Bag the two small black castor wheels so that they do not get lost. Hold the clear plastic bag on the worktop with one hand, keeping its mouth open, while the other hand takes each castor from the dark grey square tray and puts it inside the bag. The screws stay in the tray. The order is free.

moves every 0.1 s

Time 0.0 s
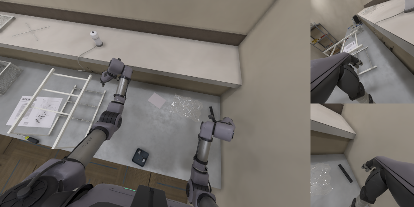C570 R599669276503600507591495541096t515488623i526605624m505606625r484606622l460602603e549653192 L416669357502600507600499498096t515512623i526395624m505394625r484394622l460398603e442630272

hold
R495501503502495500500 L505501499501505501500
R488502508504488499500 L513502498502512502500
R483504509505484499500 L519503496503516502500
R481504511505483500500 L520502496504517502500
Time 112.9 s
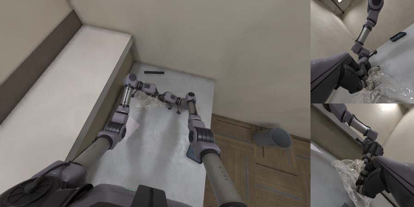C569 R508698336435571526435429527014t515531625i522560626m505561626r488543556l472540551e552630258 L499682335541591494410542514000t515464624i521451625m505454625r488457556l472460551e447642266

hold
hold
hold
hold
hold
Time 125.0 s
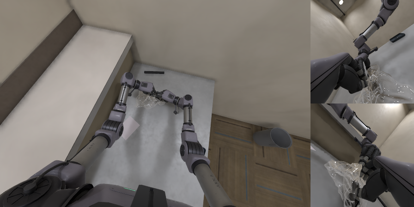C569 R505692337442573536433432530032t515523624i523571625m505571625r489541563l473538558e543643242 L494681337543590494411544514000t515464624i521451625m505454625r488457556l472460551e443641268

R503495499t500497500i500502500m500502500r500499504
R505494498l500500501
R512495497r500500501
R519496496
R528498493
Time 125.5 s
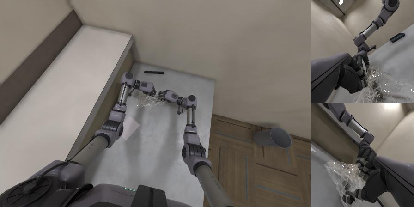C569 R512689336442573536433432530035t515522624i523572625m505572625r489540566l473538560e545644239 L494681337543590494411544514000t515464624i521451625m505454625r488457556l472460551e443641268

R533501490
R536506487
R531509487
R519506493
R506502498
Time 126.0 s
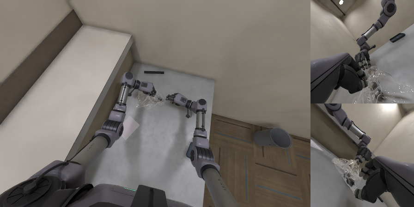C569 R527692330442573536433432530035t515522624i523572625m505572625r489540566l473538560e555646235 L494681337543590494411544514000t515464624i521451625m505454625r488457556l472460551e443641268

hold
hold
hold
hold
hold
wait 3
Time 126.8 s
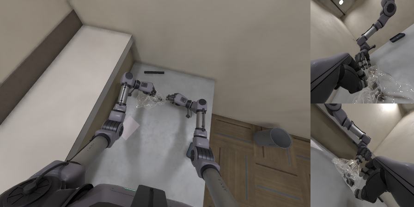C569 R527692330442573536433432530035t515522624i523572625m505572625r489540566l473538560e556646235 L494681337543590494411544514000t515464624i521451625m505454625r488457556l472460551e443641268

R497508502497497501500
R493515504495494501500
R491514506496495500500
R489511505497496500500
R487507504
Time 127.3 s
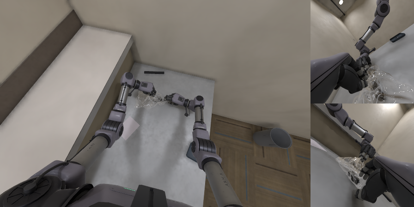C569 R522698332438574527432433529035t515522624i523572625m505572625r489540566l473538560e556639247 L494681337543590494411544514000t515464624i521451625m505454625r488457556l472460551e443641267

R487503505499499500500
R487501504
R487500504
R492500502
R498500501
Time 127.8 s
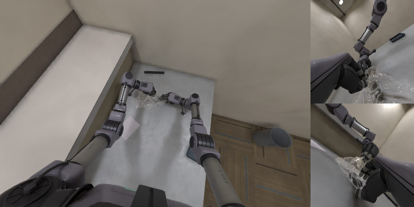C569 R516698334438574526432433529035t515522624i523572625m505572625r489540566l473538560e553636251 L494681337543590494411544514000t515464624i521451625m505454625r488457556l472460551e443641268

hold
hold
hold
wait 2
R499500501t500503500i500497500m500497500
R497500501500501499500t500504500i500495500m500496500
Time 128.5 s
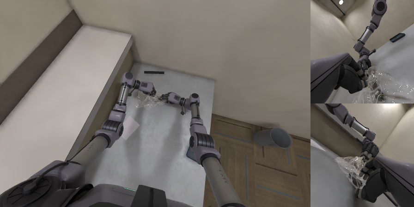C569 R516699334438574526432433529033t515523624i523571625m505571625r489540566l473538560e553636251 L494681337543590494411544514000t515464624i521451625m505454625r488457556l472460551e443641268

R497500501t500504500m500496500
R497502500t500504500i500495500m500496500
Rt500503500i500495500m500496500
Rt500503500i500495500m500496500
Rt500503500i500495500m500496500
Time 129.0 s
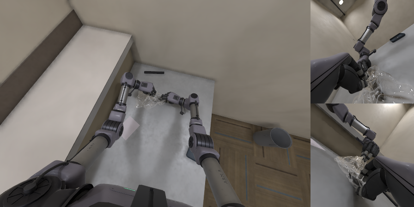C569 R515699335439575527431433529019t515529624i522563625m505564625r489540566l473538560e552636251 L494681337543590494411544514000t515464624i521451625m505454625r488457556l472460551e443641268

Rt500504500i500495500m500496500
Ri500495500m500496500
Rt500504500i500495500m500496500
Rt500504500i499495500m500496500
Rt500504500i499495500m500496500
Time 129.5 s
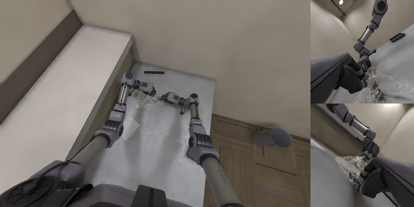C569 R515699335439575527431433529007t515535624i521555626m505557625r489540566l473538560e552636251 L494681337543590494411544514000t515464624i521451625m505454625r488457556l472460551e443641268

Rt500504500i499494500m500495500
Rt500504500i499494499m500495500
Rt500504500i499494498m500495500
Rt500504500m500495500
Rt500506500i500497499m500495500
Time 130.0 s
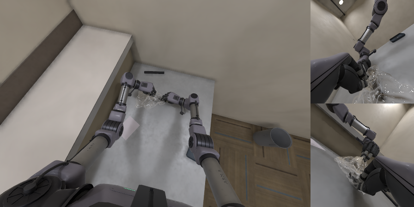C569 R515699335439575527431433529000t515537625i521550625m505550626r489540566l473538560e552636251 L494681337543590494411544514000t515464624i521451625m505454625r488457556l472460551e443641268

Rt500507500m500495500
Rt501507498m500497498
Rt502514495i499492497m500493496r500500498l500500498
Rt503521492i499488495m500490494r500500497
Rt503523492i499488495m500489495r500500497l500500497
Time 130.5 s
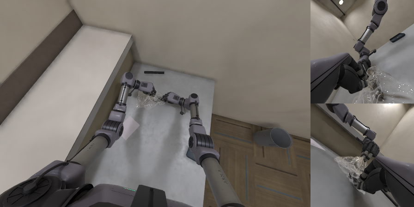C569 R515699335439575527431433529000t514539625i521550625m505549625r489540564l473538558e552636251 L494681337543590494411544514000t515464624i521451625m505454625r488457556l472460551e443641268

Rr500500497
Rr500500497l500500498
Rr500500497l500500498
Rr500500497l500500498
Rr500501497l500500498
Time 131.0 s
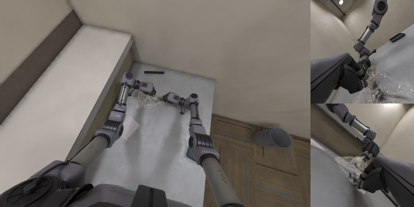C569 R515699335439575527431433529000t515539625i521551626m505548626r489540559l473538554e552636251 L494681337543590494411544514000t515464624i521451625m505454625r488457556l472460551e443641268

Rl500501498
Rr500501498l500501498
R500499500r500501499l500501498
R500495500r500501499
R499490500r500501499l500501499
R499484500499500500500r500501499 L500499500
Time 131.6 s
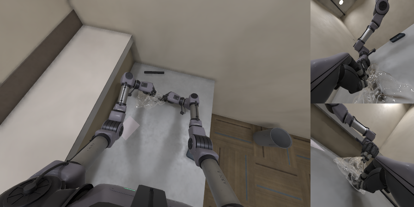C569 R515697335439575526431433529000t515539625i521551626m505548626r488542556l473539551e551638248 L494681337543590494411544514000t515464624i521451625m505454625r488457556l472460551e443641268

R499480500l500501499 L500498500
R498479500 L500496500500500501500
R498479500500500499500 L501496500
R498480500 L501495500500500501500
R498479500 L501493500500500502500
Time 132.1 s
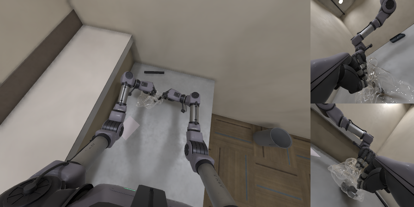C569 R514686335440576526430435530000t515539625i521551626m505548626r488543556l472540551e548643242 L494680337542590493411543514000t515464624i521451625m505454625r488457556l472460551e443641267

R498480500499501500500 L502492500500500503500
R499479500 L502490499500500503500
R499480500500500499500 L502489499500500503500
R499483500 L502490500
R499492500500500500500 L501495500500500501500
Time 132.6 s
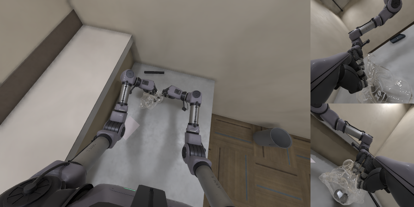C569 R514675334441577526430436531000t515540625i521551626m505548626r488543556l472540551e545644239 L495675336538592494409538514000t515464624i521451625m505454625r488457556l472460551e446641267

L500499500
hold
hold
hold
hold
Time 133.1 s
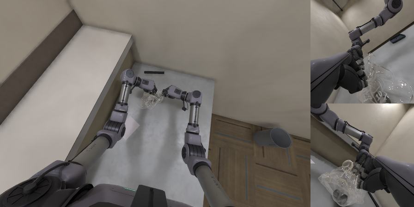C569 R513674334441576526430435531000t515540625i521551626m505548626r488543556l472540551e545645239 L495674336537593494408538514000t515464624i521451625m505454625r488457556l472460551e446641267

hold
R500490500500500501500 L500496500
R499480500501500503500 L500491500
R499478500502500504500 L500488500
R499478500502500504500 L500486500501499501500
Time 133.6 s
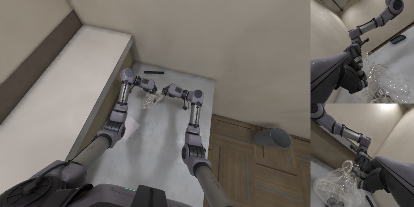C569 R513668334438574527432433530000t515540625i521551626m505548626r488543556l472540551e545645238 L495671336537593494408538514000t515464624i521451625m505454625r488457556l472460551e446641267

R499478500501500503500 L499485501
R499478500501500503500 L500484501
R499478501502500504500 L499482501500499501500
R500478501502500504500 L500481500
R500477500502500504500 L500481500500500501500
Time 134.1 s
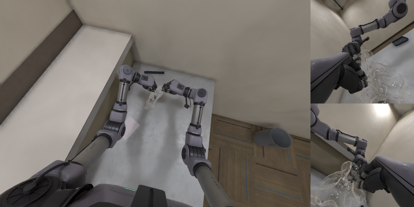C569 R512655335434569529437428528000t515539625i521550626m505548626r488543556l472540551e545645238 L495661337535593495407536513000t515464624i521451625m505454625r488457556l472460551e446640268

R499478500501500503500 L500480501500500501500
R499478500501500503500 L500479501500499501500
R499479500502500504500 L500481500500499501500
R500487500 L500488500
L500496500
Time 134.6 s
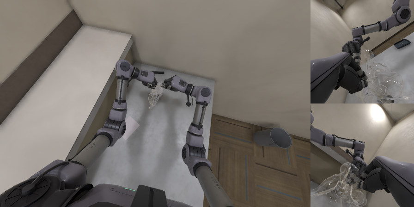C569 R512644335430564531441423526000t515539626i521550626m505548626r488543556l472540551e545645239 L495652337534594496407534512000t515464624i521451625m505454625r488457556l472460551e447639270

hold
hold
R500500500
hold
hold
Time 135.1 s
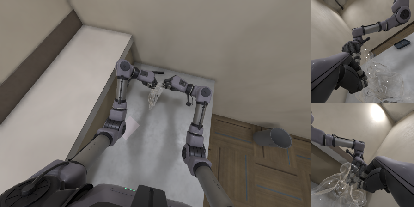C569 R512644335430564531441423526000t515539626i521550626m505548626r488543556l472540551e545645239 L495652337534594496407534512000t515464624i521451625m505454625r488457556l472460551e447639270

hold
hold
hold
hold
hold
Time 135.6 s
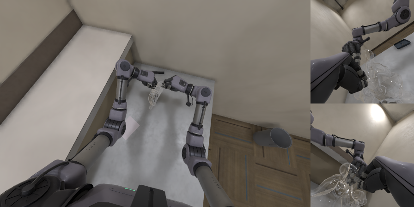C569 R512644335430564531441423526000t515539626i521550626m505548626r488543556l472540551e545645239 L495652337534594496407534512000t515464624i521451625m505454625r488457556l472460551e447639270

hold
hold
hold
Rt502518493i499491497m500493496r500500501l500500501
R500499500t501505497i500502500m500505499r500499504l500499504
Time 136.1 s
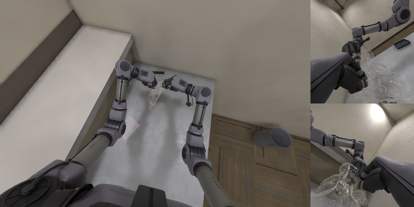C569 R512644335430564531441423526000t515539626i521550626m505548626r488543556l472540551e545645239 L495652337534594496407534512000t515464624i521451625m505454625r488457556l472460551e447639270

Rt500490499i501515500m500517500r500497507l501498507
Rt500485499i502519500m500518500r500499506l500500506
Rt500483500i502517500m500517500r500499506l500499505
Rt500491500i501508500m500508500
Rt500497500
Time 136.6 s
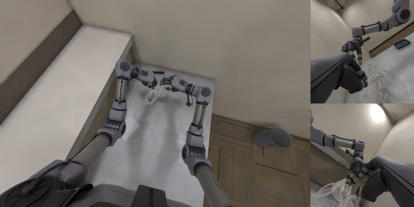C569 R512644335430564531441423526029t515525624i522569626m505568625r489540564l473538559e545645239 L495652337534594496407534512000t515464624i521451625m505454625r488457556l472460551e447639270

Rr500500501
hold
hold
R500498500
R500496500
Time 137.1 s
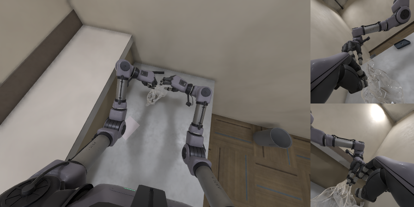C569 R512644335430564531441423526032t515523624i523570626m505570625r489540566l473538559e545645239 L495652337534594496407534512000t515464624i521451625m505454625r488457556l472460551e447639270

R502492499
R506488499
R511486497
R517487495
R524491492499500499500 L496499499500496500500
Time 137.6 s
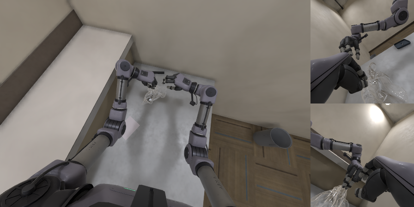C569 R517638333430564531441423526031t515523624i523570626m505570625r489540566l473538559e549645238 L495652337534594496407534512000t515464624i521451625m505454625r488457556l472460551e447639270

R532496487498502496500 L490499497500490501500
R535503482498503495500 L486499495500486503500
R533510480497503495500 L486499494500485503500
R530515480497503495500 L486499496500485502500
R528520480498503495500 L485499496500485502500
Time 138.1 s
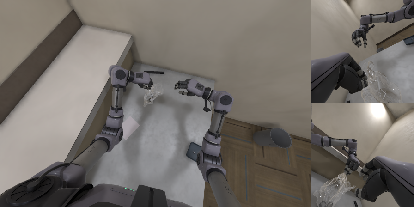C569 R535640324438572532436430533031t515523624i523570626m505570625r489540566l473538559e565648229 L488651335530595504406531488000t515464624i521451625m505454625r488457556l472460551e442645261

R526523479498503496500 L485499495499486503500
R527524479497503496500 L486500495499486503500
R520518484498503496500 L486500494499485503500
R509508493 L486500493499485503500
L485500493498485503500
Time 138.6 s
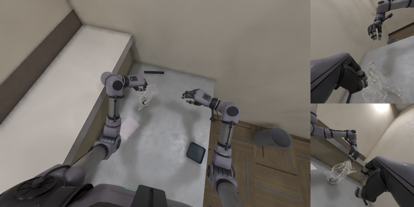C569 R546650315444577532433436538031t515523624i523570626m505570625r489540566l473538559e575649217 L479651332523597510411525462000t515464624i521451625m505454625r488457556l472460551e439650251

L486500494498486503500
L487501493498485504500
L486501492498485504500
L486501493498486503500
L486501494498486503500
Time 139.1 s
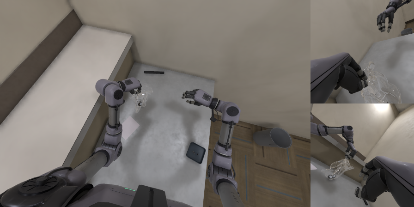C569 R546650315444577532433436538031t515523624i523570626m505570625r489540566l473538559e575649217 L471651328515598511424519437000t515464624i521451625m505454625r488457556l472460551e441652243

L487501494498485503500
L488502493498485503500
L488503493498485503500
L488503493497486503500
L487503493497485502500
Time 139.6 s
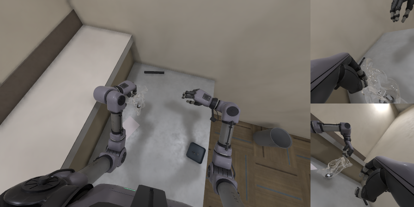C569 R546650315444577532433436538031t515523624i523570626m505570625r489540566l473538559e575649217 L464652325508599511442513419000t515464624i521451625m505454625r488457556l472460551e447654236

L487503494497485502500
L491502495498489502500
L496501498
L499501500500499501500
hold
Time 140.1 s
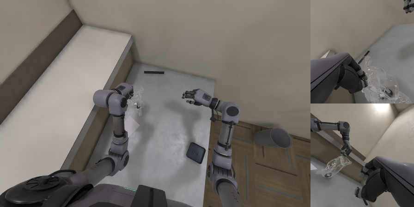C569 R546650315444577532433436538031t515523624i523570626m505570625r489540566l473538559e575649217 L459653322504600508458509410000t515464624i521451625m505454625r488457556l472460551e451654233

hold
hold
hold
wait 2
L503502510500499500500
L506505521501499500500
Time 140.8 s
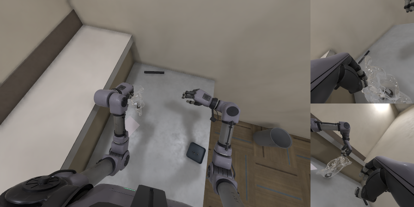C569 R546651315444577532433436538031t515523624i523570626m505570625r489540566l473538559e575649217 L460654324504600508458509409000t515464624i521451625m505454625r488457556l472460551e452654234

L509505528502499499500
L510506531503498499500
L510509533503498499500
L510512533503498498500
L510516532504498499500
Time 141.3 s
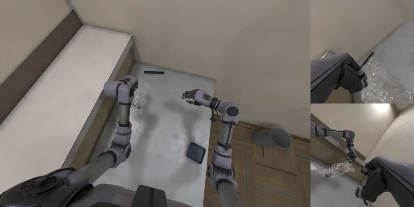C569 R546650315445577532433436538031t515523624i523570626m505570625r489540566l473538559e575649217 L465659341505599512461513409000t515464624i521451625m505454625r488457556l472460551e453651243

L510519531504498499500
L510521529504498499500
L509524527504498499500
L508527525503498499500
L507529523503497499500
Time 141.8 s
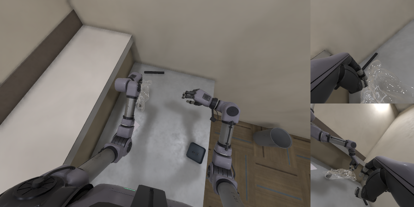C569 R546650315445577532433436538031t515523624i523570626m505570625r489540566l473538559e575649217 L470671357507598517465519408000t515464624i521451625m505454625r488457556l472460551e454649250

L506529520504497499500
L506530516504498499500
L505530513503499499500
L503529511503498499500
L502526508503498499500
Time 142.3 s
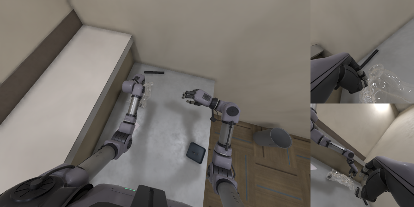C569 R546650315444577532433436538031t515523624i523570626m505570625r489540566l473538559e575649217 L473686366508597522468523408000t515464624i521451625m505454625r488457556l472460551e454647254

L502523505503499499500
L502520504502499499500
L501516503
L500508501501499500500
hold
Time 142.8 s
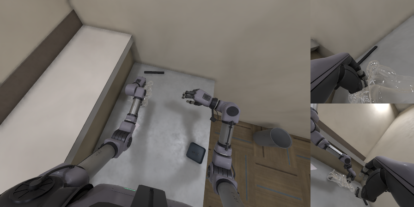C569 R546650315444577532433436538031t515523624i523570626m505570625r489540566l473538559e575649217 L474696369508596525470527408000t515464624i521451625m505454625r488457556l472460551e454646255

hold
L500500500
hold
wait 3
Lt502485495i499507497m500504497r500501501l500500501
Lt501499498i501493501m500490500r500502504l500501504
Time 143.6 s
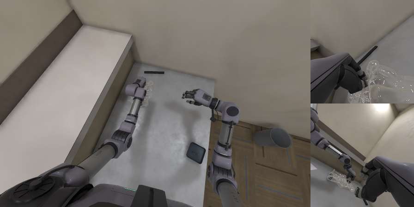C569 R546650315444577532433436538031t515523624i523570626m505570625r489540566l473538559e575649217 L474697368508596526471527408000t515464624i521451625m505453625r488457556l472460551e455646255

Lt500514500i502476502m500472502r500501505l501502507
Lt500519500i502474501m500470501r500502507l500500506
Lt500518501i502478499r500502507l500501505
Li501489498r500501505
hold
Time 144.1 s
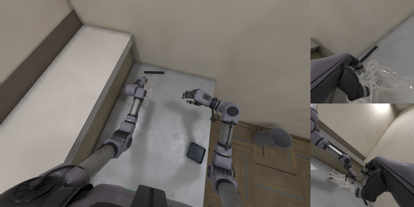C569 R546650315444577532433436538031t515523624i523570626m505570625r489540566l473538559e575649217 L474697368508596526471527408046t515483624i523423626m505423626r489460566l473462559e455646255

hold
hold
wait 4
L500498500
L500495500
L500492500
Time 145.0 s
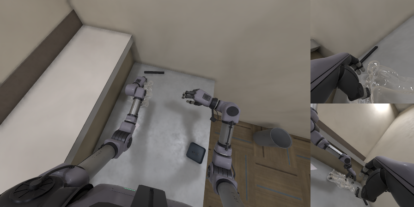C569 R546650315444577532433436538031t515523624i523570626m505570625r489540566l473538559e575649217 L474695368508596526471527408047t515484624i523422625m505422626r489460566l473462559e455646255

L500489500
L500485500
L500481500501502500500
L500478500502505499500
L502473496503509499500
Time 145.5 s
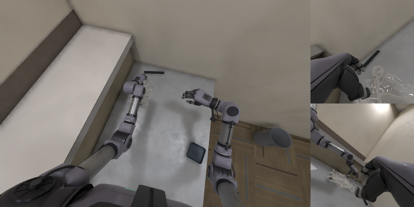C569 R546650315444577532433436538031t515523624i523570626m505570625r489540566l473538559e575649217 L474686368510596527468529410047t515484624i523422625m505422626r489460566l473462559e454647254

L506468490504513498500
L510467484505515497500
L512468481505516497500
L514471478504516497500
L517478474502516497500
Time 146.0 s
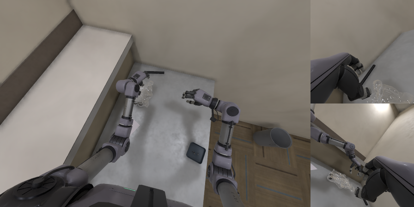C569 R546650315444577532433436538031t515523624i523570626m505570625r489540566l473538559e575649217 L480669360521592532447538424047t515484624i523422625m505422626r489460566l473462560e451649249

L520483471502516497500
L521486470502515497500
L522485469501516497500
L522486469501516497500
L522486470502515497500
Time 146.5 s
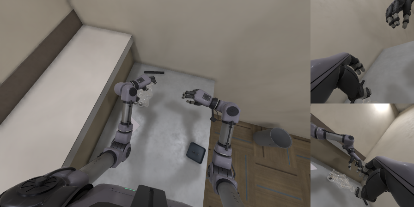C569 R546650315444577532433436538031t515523624i523570626m505570625r489540566l473538559e575649217 L491661345533590528431543442047t515484624i523422625m505422626r489460566l473462560e453651242

L522486469501515496500
L517489477501512497500
L508495490500506499500
hold
hold
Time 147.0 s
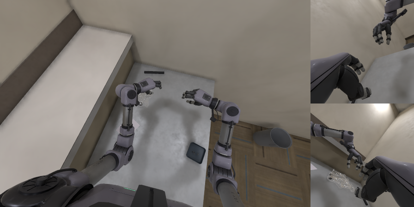C569 R546650315444577532433436538031t515523624i523570626m505570625r489540566l473538559e575649217 L499655334541588523423547458047t515484624i523422625m505422626r489460566l473462560e456651239

hold
hold
hold
hold
hold
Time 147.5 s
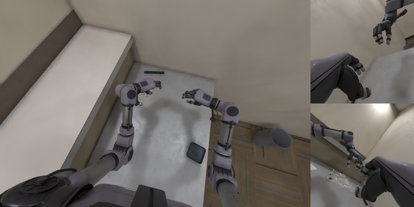C569 R546650315444577532433436538031t515523624i523570626m505570625r489540566l473538559e575649217 L499655334541588523423547457047t515484624i523422625m505422626r489460566l473462560e456651240

hold
hold
hold
